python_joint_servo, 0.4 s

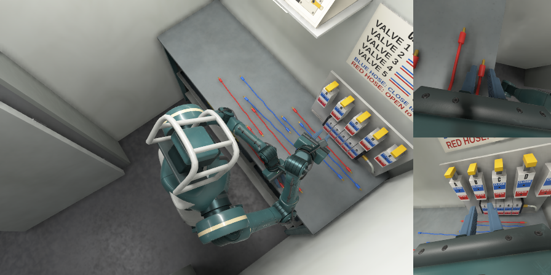R joints 48 3 -24 122 19 -98 16, 524 -42 356, 81 40 -44, 44 -90 0, 22. L joints 34 12 -64 105 41 -72 -5, 366 -110 23, 14 -56 -82, -97 -25 1, 23. Torso joints 444. Base. Camera 104 -274 1393, 1 36 -93, 93 -34 -12
right.servo_j([0.843, 0.060, -0.415, 2.121, 0.337, -1.707, 0.282])
right.gripper.move(0.022)
left.servo_j([0.601, 0.218, -1.117, 1.829, 0.718, -1.252, -0.081])
left.gripper.move(0.023)
torso.move(0.444)
base.move(0.000, 0.000, 0.000)

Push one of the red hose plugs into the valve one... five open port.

right.servo_j([0.843, 0.061, -0.414, 2.119, 0.338, -1.706, 0.281])
left.servo_j([0.588, 0.221, -1.124, 1.806, 0.711, -1.223, -0.097])
